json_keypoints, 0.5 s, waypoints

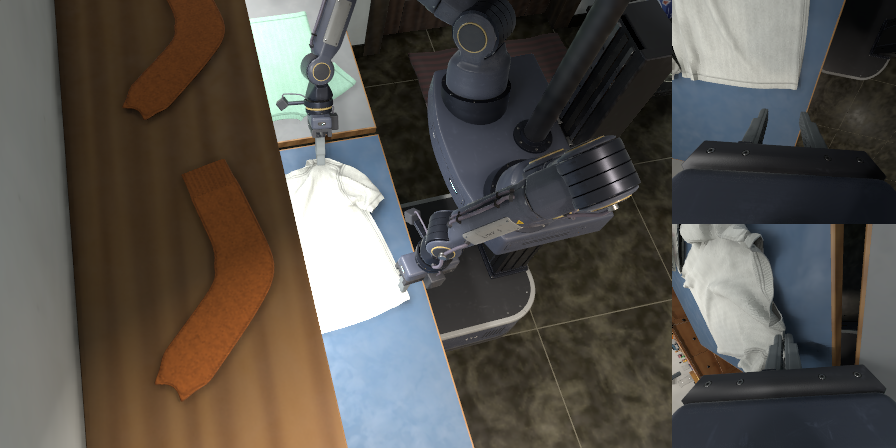R 427 -146 21, 10 63 -77, -11 -76 -64, 3. L 339 263 153, 9 0 -100, -99 -9 -9, 45. Base. Camera 714 683 1450, -17 -41 -90, -96 27 7
{"right": {"points": [415.5, -222.2, 113.4, 428.4, -137.4, 28.8, 425.9, -154.8, 14.0]}, "left": {"points": [328.6, 262.0, 272.2, 306.9, 259.9, 149.9, 371.1, 265.4, 155.5]}, "base": [0.0, 0.0, 0.000]}

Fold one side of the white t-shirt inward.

{"right": {"points": [415.9, -228.5, 117.4, 429.9, -135.7, 39.5, 425.1, -169.1, 11.3]}, "left": {"points": [328.6, 262.8, 272.0, 306.9, 260.5, 149.7, 371.1, 266.0, 155.3]}, "base": [0.0, -0.2, 0.000]}
